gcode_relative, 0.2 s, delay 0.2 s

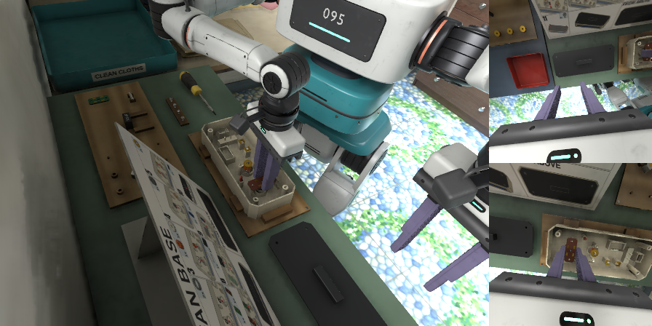R 380 57 50, 0 0 -100, -33 -95 0, 25. L 438 360 189, 0 0 -100, -33 -94 0, 50. Base. Camera 765 289 583, -54 -40 -74, -67 74 9

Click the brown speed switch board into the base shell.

T1 G91 G1 X0.0 Y0.1 Z-1.2 A0.0 B0.0 C0.0 S0.0
